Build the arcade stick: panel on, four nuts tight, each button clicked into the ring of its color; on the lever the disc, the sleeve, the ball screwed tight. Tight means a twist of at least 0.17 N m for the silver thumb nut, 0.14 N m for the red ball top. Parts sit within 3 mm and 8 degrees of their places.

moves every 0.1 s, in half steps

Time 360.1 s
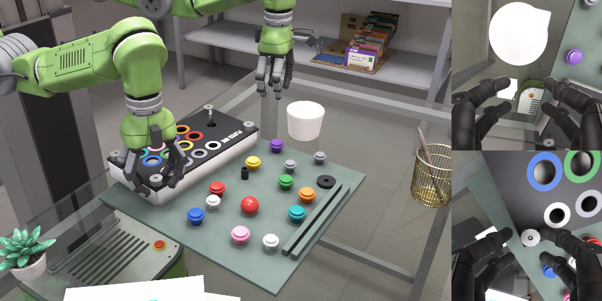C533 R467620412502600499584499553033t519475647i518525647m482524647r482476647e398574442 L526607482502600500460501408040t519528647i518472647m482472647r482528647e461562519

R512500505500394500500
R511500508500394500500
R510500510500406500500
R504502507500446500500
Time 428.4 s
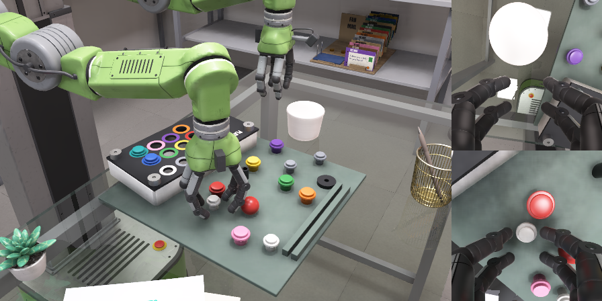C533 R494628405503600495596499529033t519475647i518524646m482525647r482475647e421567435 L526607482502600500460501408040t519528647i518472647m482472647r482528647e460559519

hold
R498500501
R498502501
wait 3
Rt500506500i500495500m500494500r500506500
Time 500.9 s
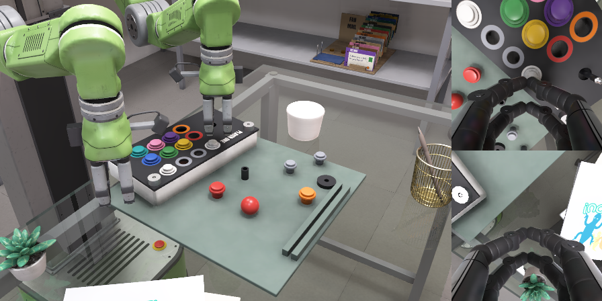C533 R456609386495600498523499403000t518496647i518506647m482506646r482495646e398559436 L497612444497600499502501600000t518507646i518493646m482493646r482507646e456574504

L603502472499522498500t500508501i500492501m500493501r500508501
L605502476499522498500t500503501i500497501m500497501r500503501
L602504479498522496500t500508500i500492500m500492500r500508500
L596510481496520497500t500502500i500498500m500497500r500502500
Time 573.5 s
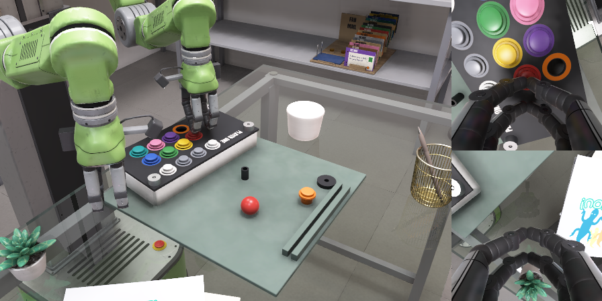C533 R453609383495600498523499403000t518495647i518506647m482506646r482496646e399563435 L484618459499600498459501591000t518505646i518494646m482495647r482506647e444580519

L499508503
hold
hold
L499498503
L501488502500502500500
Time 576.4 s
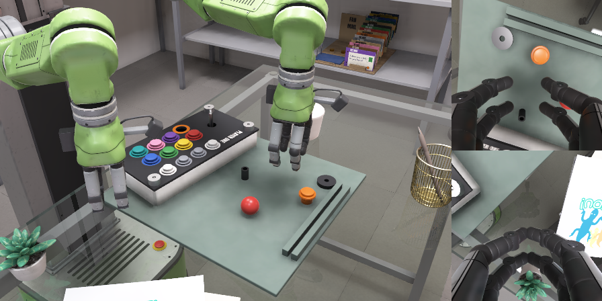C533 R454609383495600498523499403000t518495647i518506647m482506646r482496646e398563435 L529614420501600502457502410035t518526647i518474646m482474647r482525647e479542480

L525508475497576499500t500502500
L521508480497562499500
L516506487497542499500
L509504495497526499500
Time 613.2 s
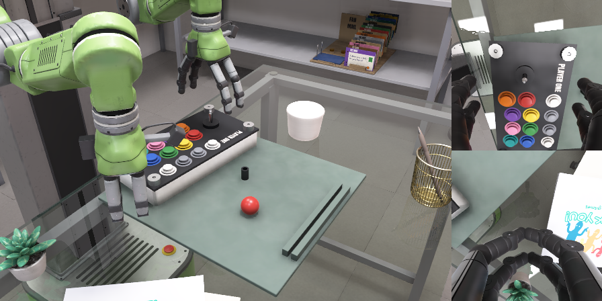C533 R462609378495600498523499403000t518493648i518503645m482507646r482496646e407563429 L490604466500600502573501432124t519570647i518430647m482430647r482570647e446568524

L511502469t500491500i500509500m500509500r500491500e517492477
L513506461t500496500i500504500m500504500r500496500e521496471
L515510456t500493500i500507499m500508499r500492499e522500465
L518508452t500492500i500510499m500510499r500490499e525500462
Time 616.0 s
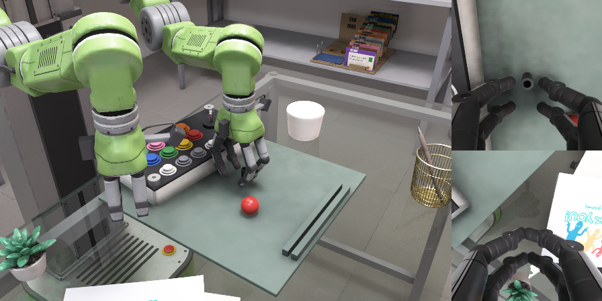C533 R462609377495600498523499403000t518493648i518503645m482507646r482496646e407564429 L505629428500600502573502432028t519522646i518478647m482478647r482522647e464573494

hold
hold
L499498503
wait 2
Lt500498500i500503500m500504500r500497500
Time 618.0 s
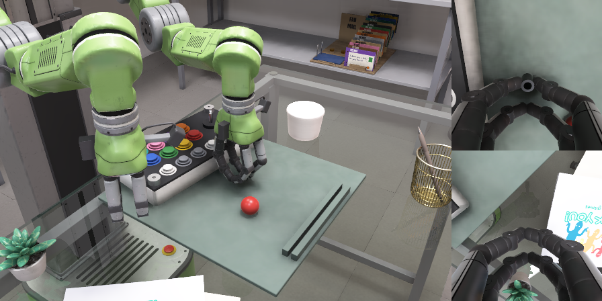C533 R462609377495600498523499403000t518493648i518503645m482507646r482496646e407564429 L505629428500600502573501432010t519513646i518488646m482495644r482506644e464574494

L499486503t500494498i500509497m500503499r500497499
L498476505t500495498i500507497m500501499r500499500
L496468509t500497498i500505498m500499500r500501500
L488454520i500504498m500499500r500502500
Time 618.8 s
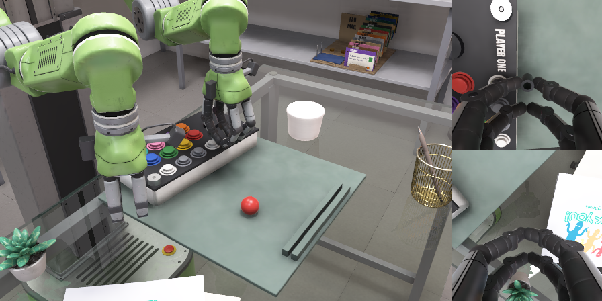C533 R462609377495600498523500403000t518493648i518503645m482507646r482496646e407564429 L498612441501600501574500432010t519514646i518487646m482494644r482507644e458570505

L462458586
L462466582i500511496
L463472576m500505498r500495498
L469482564503502501500
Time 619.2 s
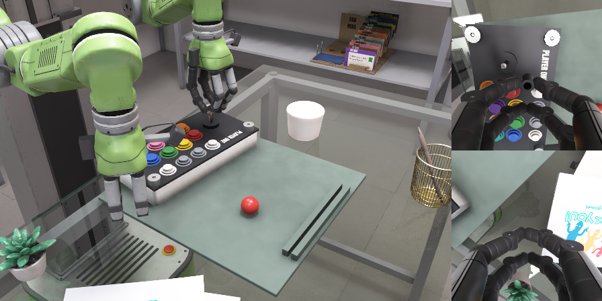C533 R462609378495600498523499403000t518493648i518503645m482507646r482496646e407564429 L490604458501600501574500432010t519514646i518487646m482494644r482507644e449566520

L474492550e475496538
L484504529e486506521
L493514513
hold
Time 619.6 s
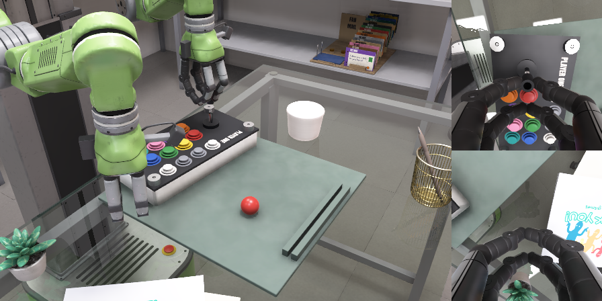C533 R462609378495600498523499403000t518493648i518503645m482507646r482496646e408564429 L487604465501600501573500432010t519514646i518487646m482494644r482507644e445567526

Li500510496m500504498r500496498
hold
L496500502
L498502501
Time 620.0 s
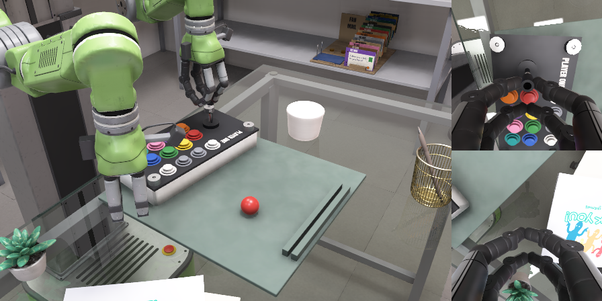C533 R462609378495600498523499403000t518493648i518503645m482507646r482496646e408564429 L487605465501600502573501432010t519514646i518487646m482494644r482507644e445567526

L498508501
L498514501
L500516500
L501516502
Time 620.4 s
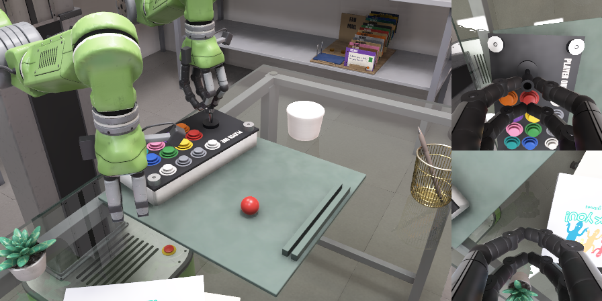C533 R462609378495600498523499403000t518493648i518503645m482507646r482496646e408564429 L487608465501600502573501432010t519514646i518487646m482494644r482507644e445569526

L499514503
L498512501
L498510501
L496508502e497498504
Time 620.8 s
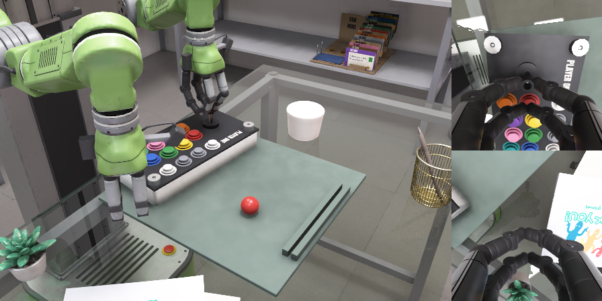C533 R462609378495600498523499403000t518495647i518503645m482506646r482497646e408564429 L487611465501600502573501432008t519512645i518489646m482495644r482506643e445571526

Le497494504
hold
hold
L499500503
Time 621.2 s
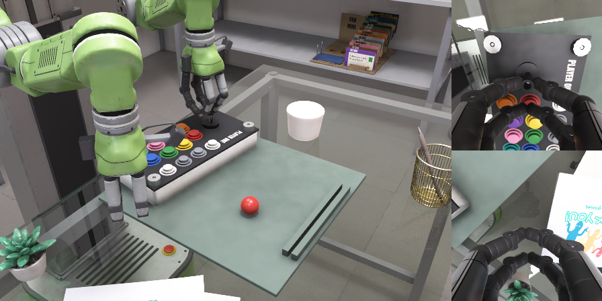C533 R462609378495600498523499403000t518494648i518504646m482507646r482496646e408564429 L486611465501600502573501432010t519513646i518487646m482494644r482507644e444570526

L499502503t500492497i500511496m500505498r500495498
L500510500
L500518500
L500520500
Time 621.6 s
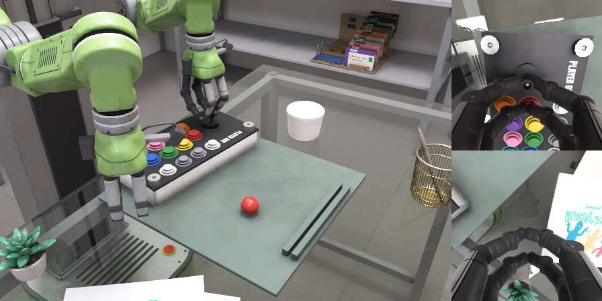C533 R462609378495600498523499403000t518494648i518504646m482507646r482496646e407564429 L487613465501600502573501431010t519513646i518487646m482494644r482507644e444572526

L498516501t500494498i500509497m500504499r500496499
L498508501t500498499i500503499m500501499r500499499
Lt500502500i500498500m500499500r500501500
Lt500502500i500498500m500498500r500502500
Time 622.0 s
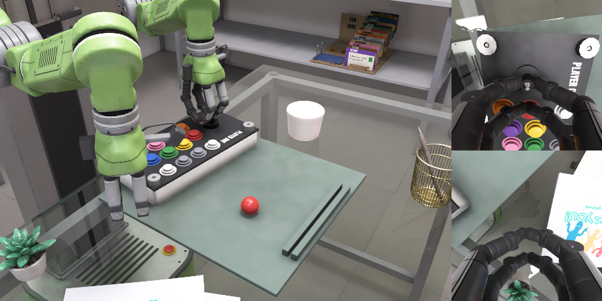C533 R462609378495600498523499403000t518495647i518504646m482506646r482496646e407564429 L487616465501600502573501432011t519514646i518487646m482494644r482507644e444573527

Lt500502500i500498500m500498500r500502500
Ri500487494 Lt500502500i500498500m500497500r500503500
Lt500505500i500495500m500493501r500506501
Lm500490502r500508502
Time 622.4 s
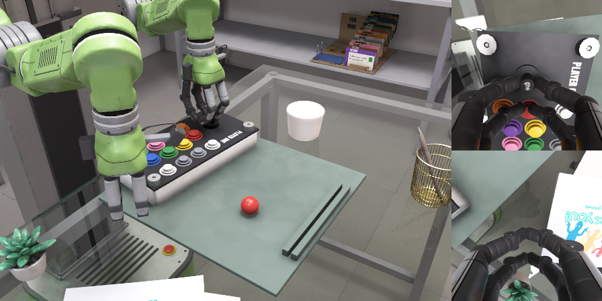C533 R462609378495600498523499403000t518495647i518504646m482506646r482497646e407564429 L487616465501600502573501432017t519517646i518484647m482490644r482511644e444573527

Lm500491502r500508502
Lm500494501
Lt500500501m500496501r500504501
hold
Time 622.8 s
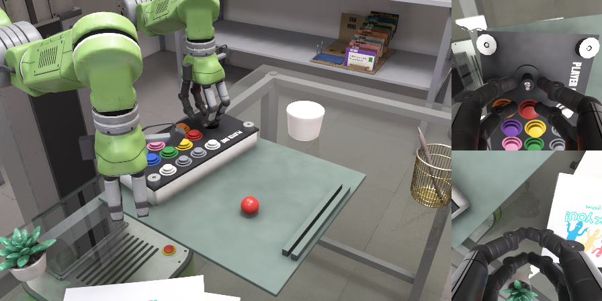C533 R462609378495600498523499403000t518495647i518505646m482507646r482496646e408564429 L486616465501600502573501432024t519520647i518480647m482481646r482519646e444573527

hold
hold
L499490503
L500478500
L501468497
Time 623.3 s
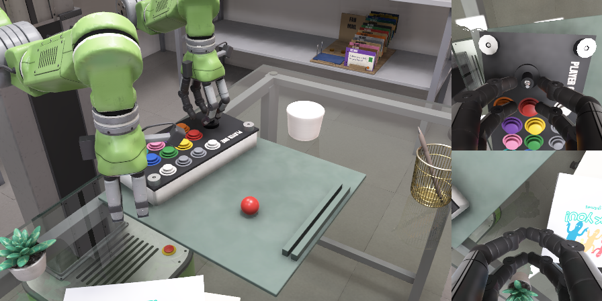C533 R462609378495600498523499403000t518495647i518505646m482507646r482496646e408564429 L487614465501600502573501432023t519520647i518480647m482480647r482519646e445572526

L503464489t500502500i500498500m500498500r500502500
L510472468500498500500
L516486441i500498500m500498500r500503500
L525496419500498500500t500502500i500497500m500497500r500503500
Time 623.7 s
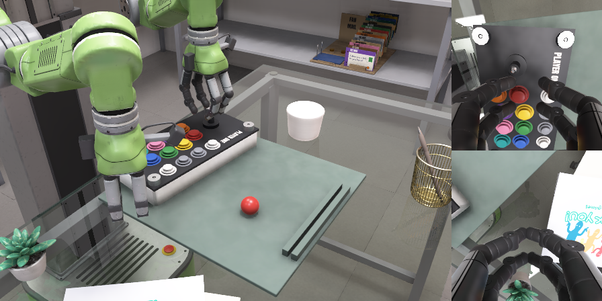C533 R462609378495600498523499403000t518495647i518505646m482507646r482496646e408564429 L489608457501600502573501432027t519522647i518479647m482479647r482521646e449568519

L529504405t500502500e545490419
L529510396t500503500i500496500m500496500r500503500e544488413
L528512395497498499500i500498500m500498500
L530510398t500504500i500496500m500496500r500504500
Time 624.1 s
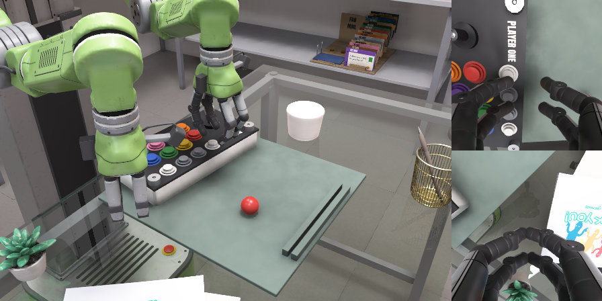C533 R462609377495600498523499403000t518495647i518505646m482507646r482496646e407564429 L496610435500600504574503433033t519525647i518475647m482475647r482524646e459566500

L533508401496496497500t500502500i500498500m500498500r500502500
L532514403t500504500i500496500m500496500r500504500
L531520404t500502500i500498500m500498500r500502500
L527520418495498498500t500503500i500496500m500497500r500504500
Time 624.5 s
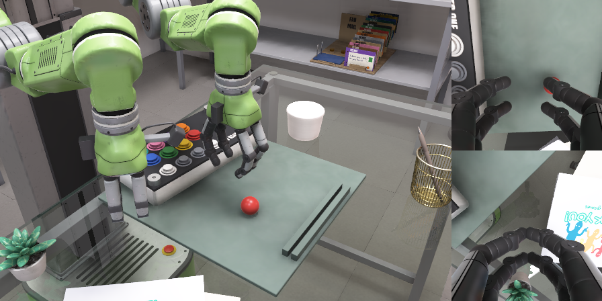C533 R462609377495600498523499403000t518495647i518505646m482507646r482496646e407564429 L503614414500600504575503434041t519528647i518472647m482472647r482528646e468562481

L520516435
L510512456i500498500m500498500
L505510475
L502506490
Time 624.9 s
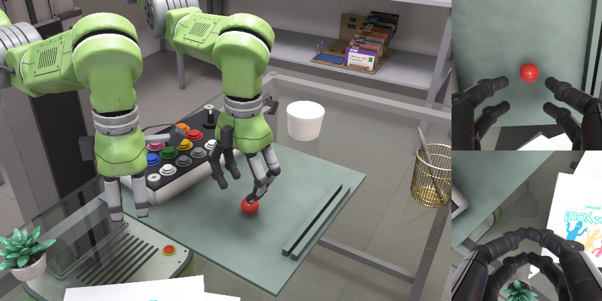C533 R462609377495600498523499403000t518495647i518505646m482507646r482496646e407564429 L506617402500600503576501435045t519530647i518469647m482470647r482531646e472559472

hold
hold
hold
hold
hold
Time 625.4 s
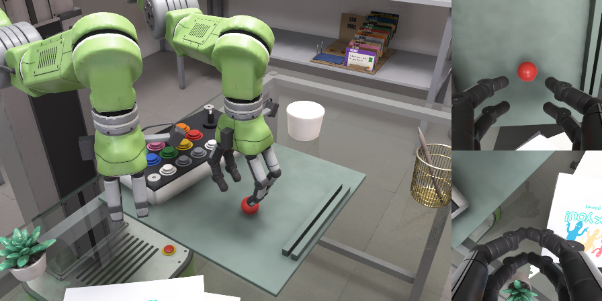C533 R462609377495600498523499403000t518495647i518505646m482507646r482496646e407564429 L506617402501600502576501435045t519530647i518469647m482470647r482531646e471559472

L502498504
hold
hold
hold
L499510503
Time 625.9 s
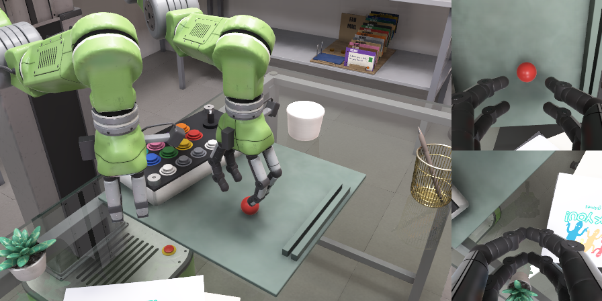C533 R462609377495600498523499403000t518495647i518505646m482507646r482496646e407564429 L507617402501600502576500435045t519530647i518469647m482470647r482531646e472559472

L498524501
L498544501
L498556501
L497548504500500500500
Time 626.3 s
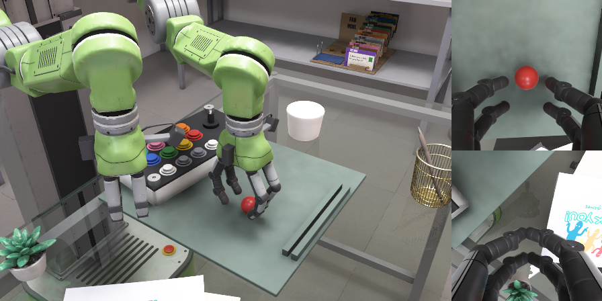C533 R462609377495600498523499403000t518495647i518505646m482507646r482496646e407564429 L506626402501600502576501435045t519530647i518469647m482469647r482531646e472562471

L500528504
L499512503
hold
hold
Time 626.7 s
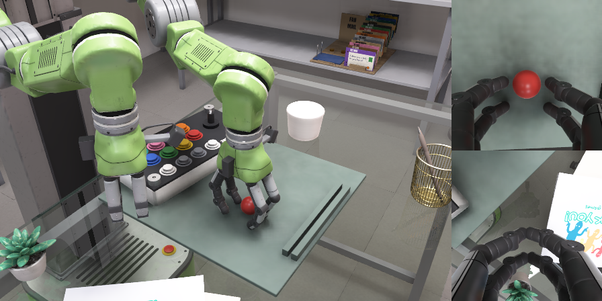C533 R462609377495600498523499403000t518495647i518505646m482507646r482496646e407564429 L506631402501600502576501435045t519530647i518469647m482469647r482531646e472563471

hold
Lt500494500i500506500m500506500r500495500
Li500511500m500511500r500489500
Lt500494500i500505500m500505500
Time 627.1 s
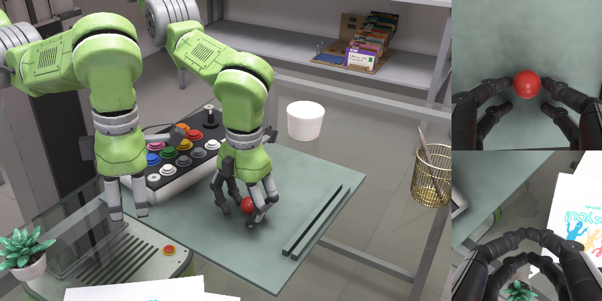C533 R462609377495600498523499403000t518495647i518505646m482507646r482496646e407564429 L506631402501600502576501435033t519525647i518476647m482476647r482524647e472563471

Lt500494500i500506500m500506500r500495500
Lt500497499i500504499m500503499
Lt500494498i500511497m500510497r500494498
Lt500490496i500517494m500514495r500487495
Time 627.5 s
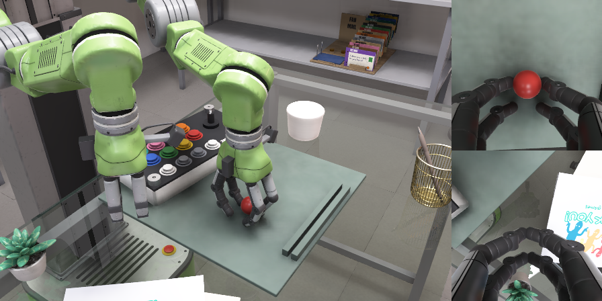C533 R462609377495600498523499403000t518495647i518505646m482507646r482496646e407564429 L506631402501600502576501435029t519523647i518478647m482483645r482518646e472563471

Lt500489496i500517494m500513495r500487495
Lt500487496i500518494m500510497r500490497
Lt500488496i500517495m500504499r500496499
Lt500489497i500515496m500500501r500500501
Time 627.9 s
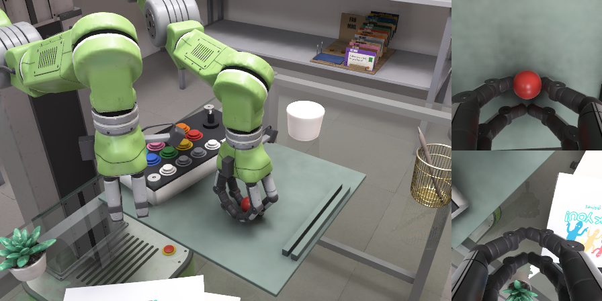C533 R462609377495600498523499403000t518495647i518505646m482507646r482496646e407564429 L506631402501600502576501435028t519522646i518478647m482493642r482508642e472563471

Lt500491497i500513496m500497501r500503501
Lt500493498i500511497m500495502r500505502
R497498499 L499492503t500495499i500509498m500493503r500507503
R491496491499500498500 L501484502i500508498m500494502r500506502
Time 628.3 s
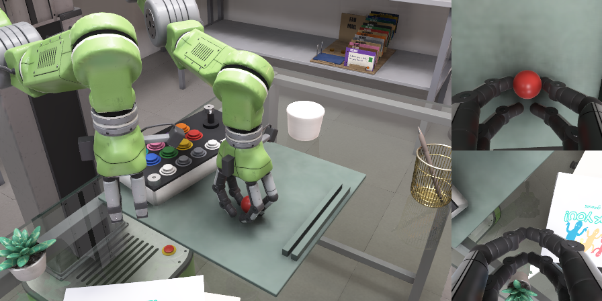C533 R462609377495600498523499403000t518495647i518505646m482507646r482496646e407564429 L506630402501600502576501435029t519523647i518478647m482488644r482513645e472563472

R484494488500500496500 L503466501
R484496488499500494500 L503444501i500507498
R488498490 L500428500
R494498497499500498500 L498420501i500509498m500501500r500499500
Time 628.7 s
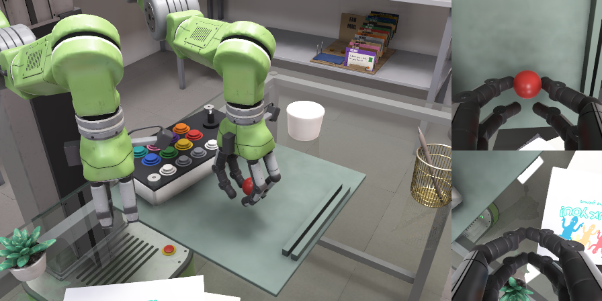C533 R459608374498600498523498403000t518495647i518505646m482507646r482496646e406565429 L507617401501600501576500435029t519523647i518478647m482485645r482516645e472560471

L498426508501492502500t500493498i500510497
R499498503 L495440521501478502500r500498499
L492456536500456500500i500509497
L488470554502432499500t500494498r500500499
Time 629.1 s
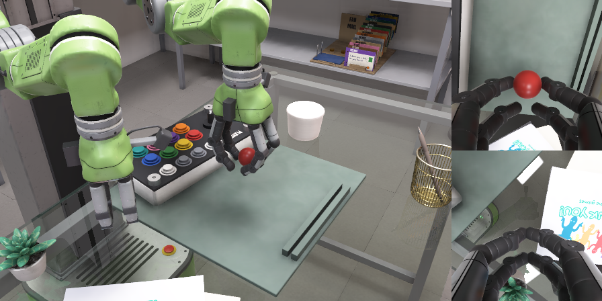C533 R459608374498600498523498403000t518495647i518505646m482507646r482496646e405565429 L506605407501600501590500455029t519523647i518478647m482486645r482514644e471557474

L486482567503416501500i500508498r500501500
L487490573501408502500
Re502502499 L488492575501406502500t500493498i500510497m500501499r500499500e484514554
L487494573504404503500t500492498i500511497m500502499
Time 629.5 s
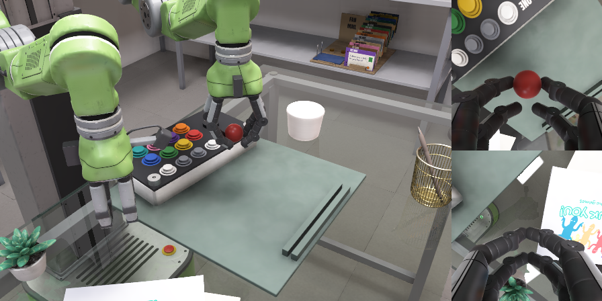C533 R459608374498600498523498403000t518495647i518505646m482507646r482496646e406565429 L503602422499600500597500523029t519523647i518478647m482487644r482514644e467563486

L485496574504404503500r500498500
L487500573503404501500
L488500572503404501500t500493498i500510497
L488500575501406502500t500494498m500499500r500501500
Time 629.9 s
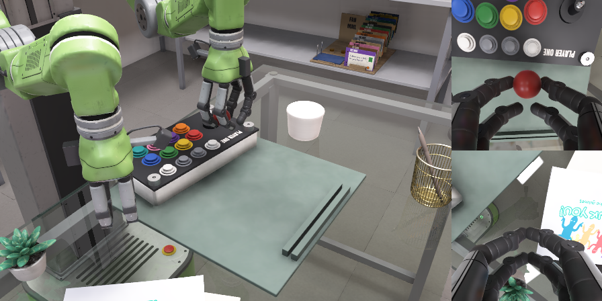C533 R459608374498600498523498403000t518495647i518505646m482507646r482496646e406565429 L500602438499600499558501581029t519523647i518478647m482488644r482513644e462567498

L486500576501404502500i500509498m500498501r500502501
L484500576503404501500i500508498r500503501
L484502576503404501500m500498501
L484504576501404502500t500495498r500501500
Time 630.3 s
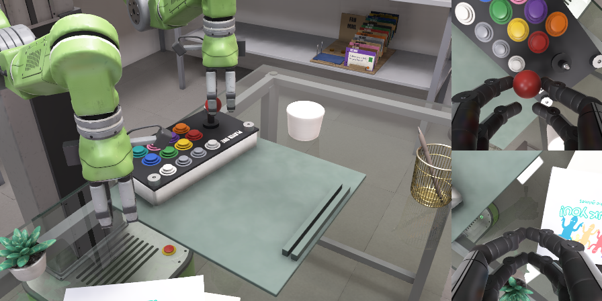C533 R459608374498600498523498403000t518495647i518505646m482507646r482496646e406565429 L496602454499600498490502599029t519523647i518477647m482486645r482516645e455568511

L484506576501406502500
L483506575504410503500t500494498i500509497m500501499r500499499
L485508565504418503500t500492498i500512496m500503499r500497499
L487510552503432501500t500491497i500514495m500505498r500495498
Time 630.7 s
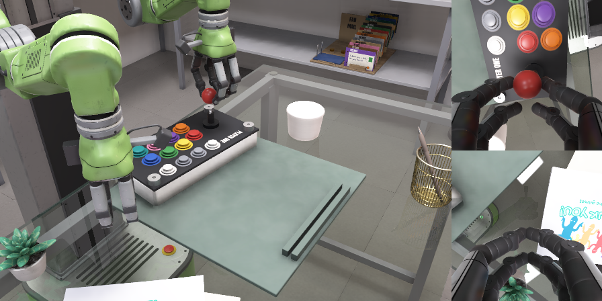C533 R459608374498600498523498403000t518495647i518505646m482507646r482496646e406565429 L492603469499600497432501573029t519523647i518478647m482487644r482514644e447568523

L492516536502454499500t500490497i500515495m500505498r500495498
L496518518502478499500i500514496
L499514507i500513496m500501500r500499500
L499506503501500502500m500499501
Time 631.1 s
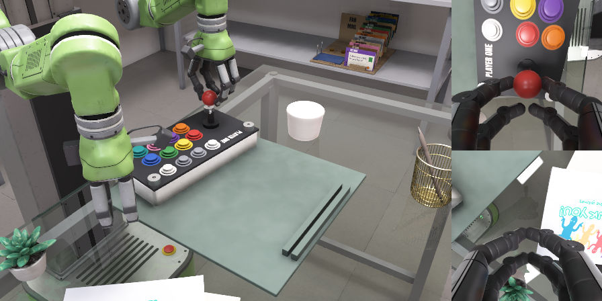C533 R459608374498600498523498403000t518495647i518505646m482507646r482496646e406565428 L492606472500600498422501562028t519523647i518478646m482491643r482510643e445571526

Lt500491498i500512497r500501501
Lt500492498i500511497m500498501r500502501
Lr500502501
Lt500494498i500509497m500497501r500503501
Lt500495499i500508498m500496501r500504501
L497500499i500507498m500496501r500504501
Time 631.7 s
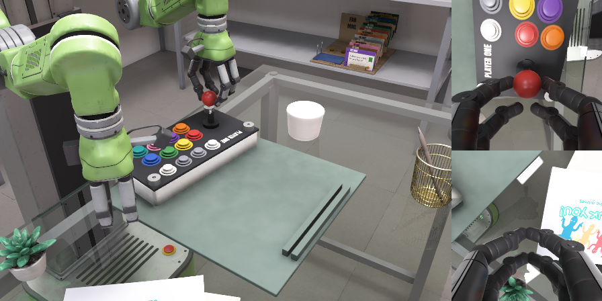C533 R459608374498600498523498403000t518495647i518505646m482507646r482496646e406565429 L492606472499600498422500562029t519523647i518478647m482488644r482514644e445571526

hold
Lt500494498i500508498m500499500r500501500
hold
Lt500493498i500509498m500501500r500499500
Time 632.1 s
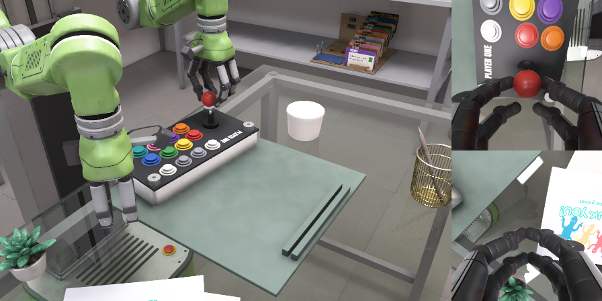C533 R459608374498600498523498403000t518495647i518505646m482507646r482496646e406565429 L491606472499600498422500562029t519523647i518478647m482485645r482516645e445571526

Li500511497m500502500r500498500
L501506502m500503499r500497499
L500512500t500493498
L498514501i500510497m500501500r500499500
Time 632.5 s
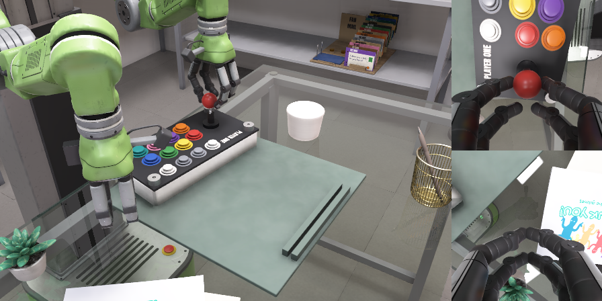C533 R459608374498600498523498403000t518495647i518505646m482507646r482496646e406565429 L492608472499600498422500562029t519523647i518478647m482488644r482513644e445572526

L498512501t500494498i500509497m500499500r500501500
L498506501m500498501r500502501
Li500508498r500502501
L498500501
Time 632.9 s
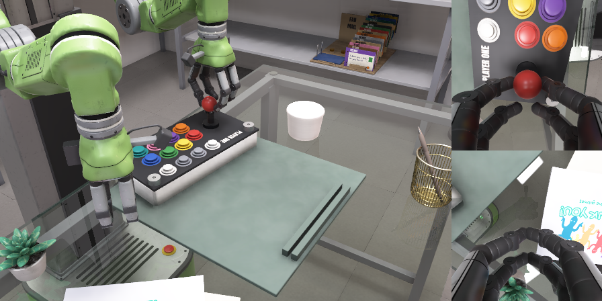C533 R459608374498600498523498403000t518495647i518505646m482506646r482496646e406565429 L492610472499600498422500562027t519522647i518479646m482487645r482515645e445574526

Lt500494499i500508498m500501500r500499500
L498498501m500501500r500499500
L499492503
L497486504
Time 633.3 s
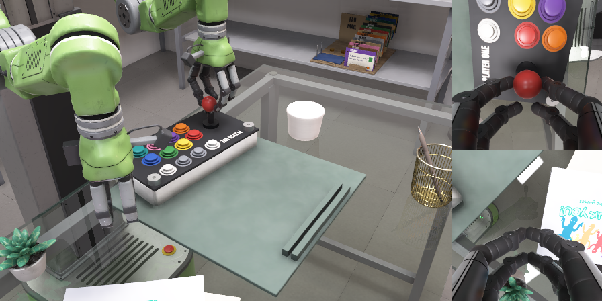C533 R459608374498600498523498403000t518495647i518505646m482507646r482496646e406565429 L492609472499600498422500562029t519523647i518478647m482487645r482514645e445574526

Lt500495498i500507498m500498500r500502500
L498496501t500495499i500506499m500496501r500503501
Lt500496499i500505499r500504501
hold
